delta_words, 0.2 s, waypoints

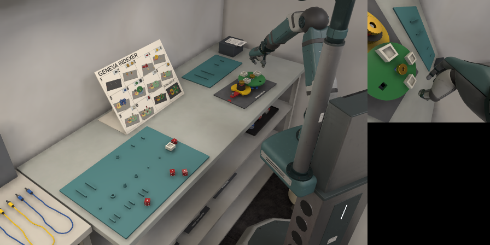R 389 849 1642, 35 87 34, -70 1 71, 20, tips 15 23 124, 15 72 125, 6 44 74. Base. Camera 960, 0 60 80, 100 1 0

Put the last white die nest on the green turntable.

R right 9 up 4 away 9 tipnear 1 cw 1 close 1t500500500i500500500m500499500 B500500500
